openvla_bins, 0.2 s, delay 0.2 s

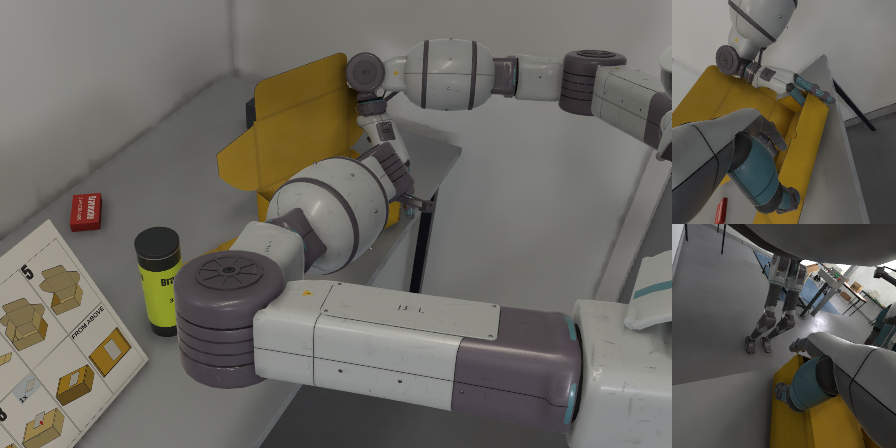R 109 -77 1560, -6 73 68, 33 66 -67, 30, tips 28 59 149, 34 157 140, 4 62 147. L 16 -6 1362, -34 66 67, -1 71 -71, 67, tips 21 -14 153, 30 -101 154, 6 -101 154. Base. Camera 1810, 4 -76 -65

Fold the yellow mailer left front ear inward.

128 128 128 128 128 128 32 128 128 128 128 128 128 128 128 128 133 115 142 145 135 115 144 128 128 128 128 128 128 128 128 128 128 128 128
